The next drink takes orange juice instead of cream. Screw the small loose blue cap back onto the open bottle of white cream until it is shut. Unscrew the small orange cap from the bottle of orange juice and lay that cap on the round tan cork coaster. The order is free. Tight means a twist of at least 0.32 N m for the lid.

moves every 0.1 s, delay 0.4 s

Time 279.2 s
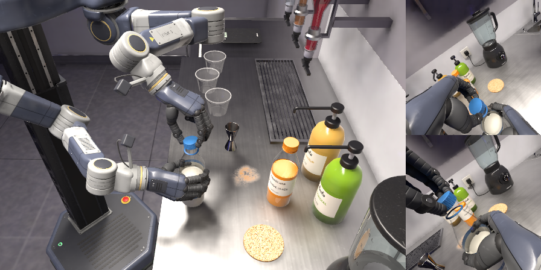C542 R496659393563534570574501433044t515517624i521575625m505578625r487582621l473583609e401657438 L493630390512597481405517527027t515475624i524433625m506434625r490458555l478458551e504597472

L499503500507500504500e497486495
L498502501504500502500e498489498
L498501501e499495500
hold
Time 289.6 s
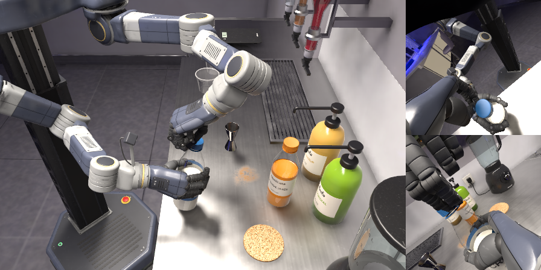C542 R497659395563535570574501433031t516524623i521572624m504569623r487573621l473582609e401658439 L493632388498600498599502486000t511451618i523444624m506443624r490457556l478458551e497593453

Ll501501502
hold
Lr500501501
L501501502500498499500t502509503i500497501m500498500r500501501l500500501
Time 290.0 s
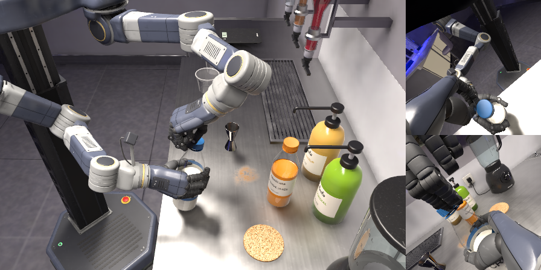C542 R497659395562535570574501433032t516524623i521572624m504569623r487572621l473582609e401657439 L492632388498600497599502485000t513453620i523446624m506443625r490457556l478458551e496592452

L503502502501496499500t502520504i500488501m500488501r500501504l501501504
L503502502501490500500t502529504i502478501m500479501r500501504l500501503
L501502502500484500500t502529503i500483500m500482500
L501502503500472500500t503526501i500486500m500488500r500500502l500500502e515503533
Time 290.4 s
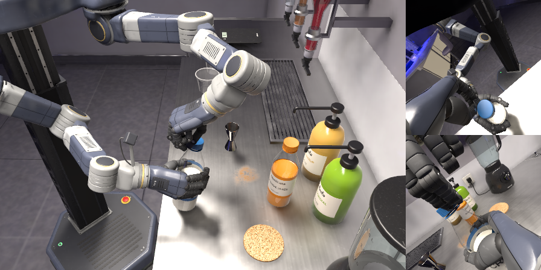C542 R497659395563535570574501433031t515524623i521572624m504569623r487572621l473582609e401658439 L492632388498600497599502485000t513454621i524446625m506444625r490458558l479459553e496592452

L500501503500458500500t505517499r500500502e518502548
L499500502500450500500t503509500r500500502e516500555
L498499502499449501500t500498500r500500502l500500502e511495554
L498498501499450501500t499494501e505488549
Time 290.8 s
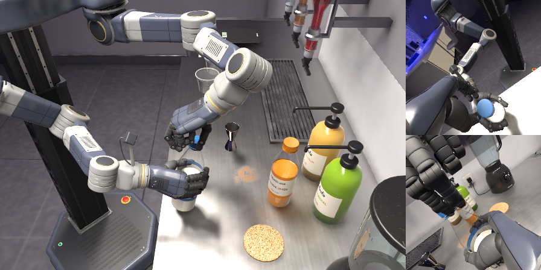C542 R497659395563535570574501433031t515524623i521571624m504569623r487571621l473582609e401658439 L493632388499600497600501498036t512477624i525427626m506425626r490459562l479460556e499593457

L498499500499451500500t499494500r500501501e500486541
L497500500499454500500e499493531
L497499500499456501500t500497500e500502520
L498499500499457500500e501506510
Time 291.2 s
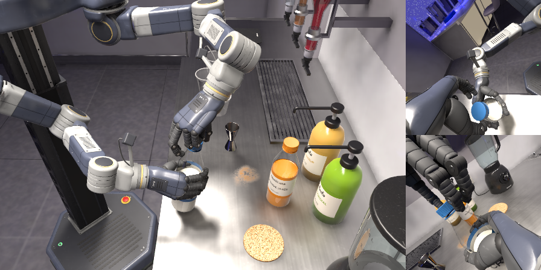C542 R497659395563535569574501432031t515524623i521571624m504569623r487571621l473582609e401658439 L494633389501600498579501561057t516492624i524421626m506421626r490459565l479460558e505592478

L499499500499458500500t500499500e500502501
L498499500499458500500e501503490
L498499499500461500500e502506482
Rt501520495r500498500l500499500 L498499498500466500500e500498478
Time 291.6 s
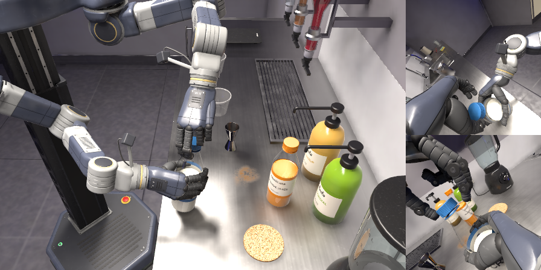C542 R497659394563534569574501432031t515524623i521571624m504569623r487571621l473582609e401658439 L494633390502600499521501598051t515487624i524421626m506421626r490460566l479460559e505589492

L498499499500478499500
L499499500500491499500
hold
hold
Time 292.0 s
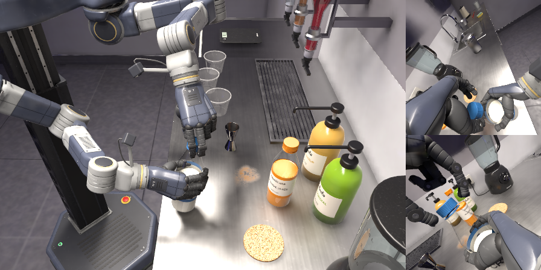C542 R497659394563534569574501432031t515524623i521571624m504569623r487571621l473582609e401657439 L494633390502600499460501592050t515486624i524421626m506421626r490460566l479460559e506590489

hold
hold
hold
L497500499
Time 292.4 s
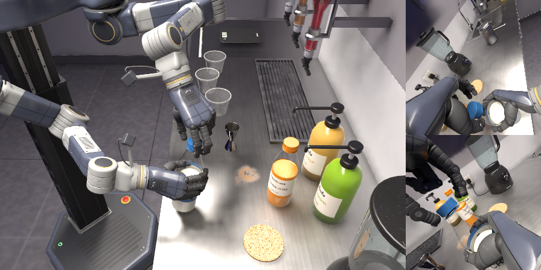C542 R497659394563534569574501432031t515524623i521571624m504569623r487571621l473583609e401657439 L494632390503600500443502582050t515486624i524421626m506421626r490460566l479460559e505589485

hold
hold
Lt500498500i500502500m500502500
L501500502t500490500i500511500m500511500
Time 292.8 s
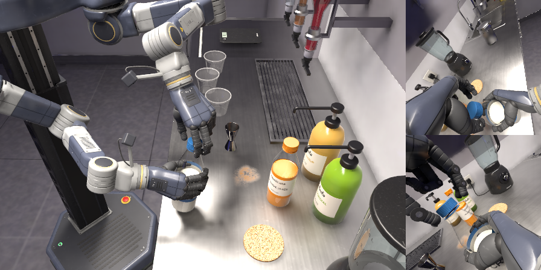C542 R497659394563534569574501432031t515524623i521571624m504569623r487571621l473583609e401657439 L494633390503600500443502582050t515486624i524421626m506421626r490460566l479460559e505589485

L504500505t500488500i500513500m500513500
L504499505t500489500i500514499m500513499
Lt500497500i500507499m500506499
L500499501500507500500t499499500i499504500m500503499
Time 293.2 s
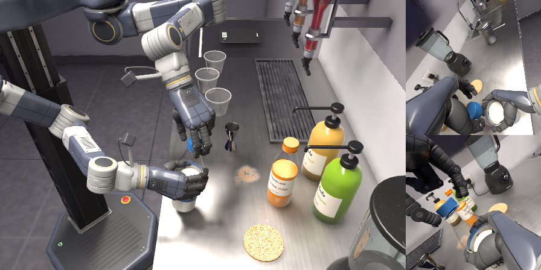C542 R497659394563534569574501432031t515524623i521571624m504569623r487571621l473583609e401657439 L494633390503600500443502582050t515486624i524421626m506421626r490460566l479460559e505589485

L499500500500517500500t500486496i499506498m499508497r500499499l500500499
L499500500501528500500t501473491i498511496m499513494r500500497l500500497
L499500501501539500500t500466488i498515495m499516493l501500497
Rt500519496i500490499r500497499 L499500501500546500500t497469489i498515495r500500497
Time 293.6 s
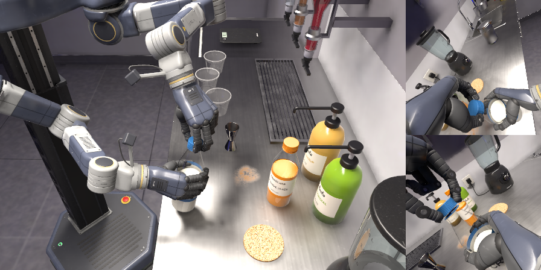C542 R497659395563535569574501432031t515524623i521571624m504569623r487571621l473583609e401657439 L495633391503600500443502582029t516478625i524435625m507432626r490460566l479460559e506589487

L499499500499548500500t494473490i498515495m500516494r500500497l501499498
L499499499499543500500t490474490l500500498
L499499499499531500500t487475490i498511496r500500497l500500498
L500499500499521499500t493474490i498511497m501514495r500499497l500500498
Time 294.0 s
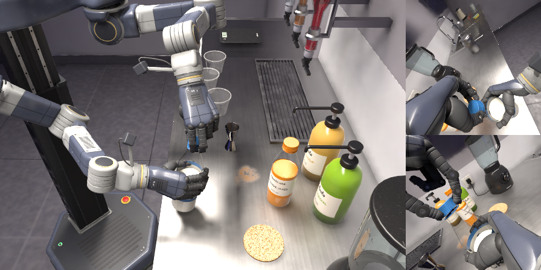C542 R497659395564535569573500432031t515524623i521571624m504569623r487571621l473583609e401657439 L495633391502600500479500598020t522471623i524438625m505435625r490460563l479460557e506597492

L500499500499517499500t494477491i498507498l500499498
L499499500500516500500t493481493i499505499m500512496r500499498l500499498
L499499500500515500500t491484494i499503499m500509497r500499498l500499498
L499499500500516499500t490488496i500501499m500506498
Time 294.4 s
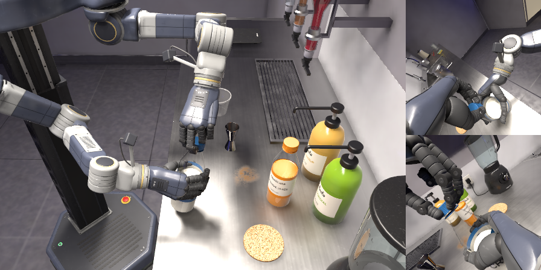C542 R497659394564535569573501432031t516524623i521573624m504569623r487570621l473583609e401657439 L495633391501600498534501594012t527468623i523444623m505438624r490460561l479460555e506607488

L499499500500521499500t490493498i500499500m500504499r500499499l500499499
Rt497518496i501489499l501499500 L499499500500526499500t490496499i500498501m500503499r500499499
L500499499500520500500t490496499i500501501m500506499
L500499499500509500500r500499499
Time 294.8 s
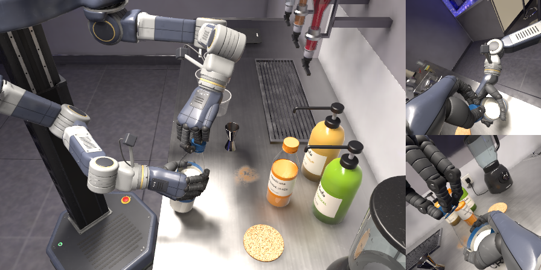C542 R497660394563535569573502432031t517525623i521573624m504568623r487570620l473582609e401657439 L495633391500600498559502581007t527466623i522447623m506440624r490459557l478459552e506609483

Lt490498500
Lt490500500
L498499500500500500500t489502501i501498501m500503499r500500501
Ll501501501
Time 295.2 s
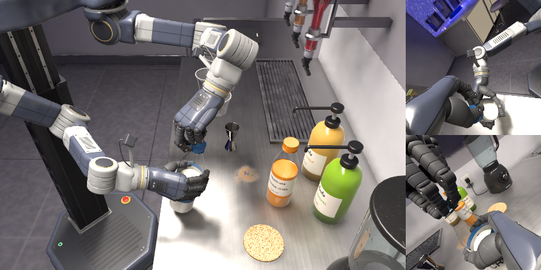C542 R497660394563534569573502432031t517525623i521574624m504568623r487570620l473582609e401657439 L494633391500600498581502559004t527462622i522446624m506440624r490458556l478458551e505609475

Lt490500500i500499500m500503499r500501502l501501502
Li500501500
hold
L501499499500499499500t493502501i500498501m500501500r500500501l500500501
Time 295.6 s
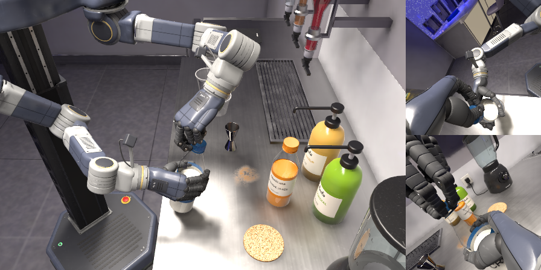C542 R497660394563534569573502432031t517525623i521574624m504568623r487570620l473582609e401657439 L494633392499600498582502557003t526463623i523447624m506442625r490457556l478458551e505609475

L502499499499498499500t492511502i501488502m500492501r500500502l500500502
L502499498499493499500t490520502i500482501m500483501r500501506l501502506
L501499498500486499500t490523502i500481500m500482500r500500504l500502505
L501499498500475499500t488522500i500484499m500486499r499500504l500501504
